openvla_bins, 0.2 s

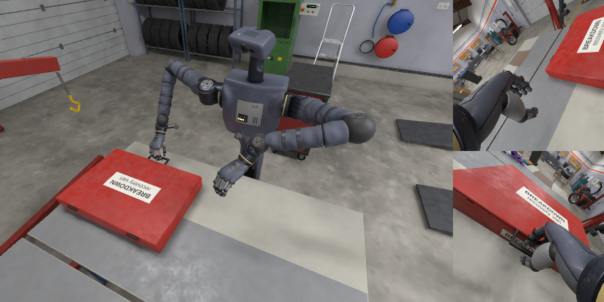R -387 34 1281, 6 81 58, -33 56 -76, 26, tips 15 27 124, 21 67 126, 4 70 126, -13 67 121, -27 69 109. L -8 141 833, -16 79 59, 83 -21 51, 39, tips 15 -20 124, 21 -74 125, 4 -74 126, -13 -74 122, -27 -77 109. Base. Camera 982, 1 -74 -67

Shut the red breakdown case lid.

127 117 121 128 128 128 76 128 126 128 128 130 128 128 127 127 128 130 128 128 129 128 128 128 128 128 128 128 105 128 128 128 128 128 128 128 128 128 128 128 128 128 128 128 128 128 128
